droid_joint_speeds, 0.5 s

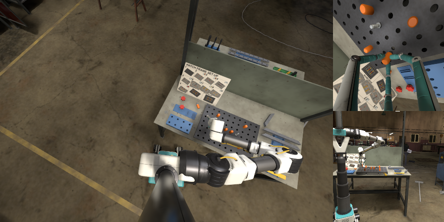R joints 50 79 -102 136 17 -67 -18, 397 -347 939, 38 -15 -91, -12 97 -21, 18, tips 0 -18 199, 9 5 198, -15 8 199. Torso joints 541. Base. Camera 28 -6 2040, 36 4 -93, 11 -99 -1

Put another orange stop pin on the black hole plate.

[-0.05, -0.01, -0.01, -0.05, -0.10, 0.03, 0.06, 0.98, 0.000, 0.000, 0.000, 0.000, 0.000, 0.000, 0.000, 0.000, 0.000, 0.000, 0.000, 0.000, 0.000]
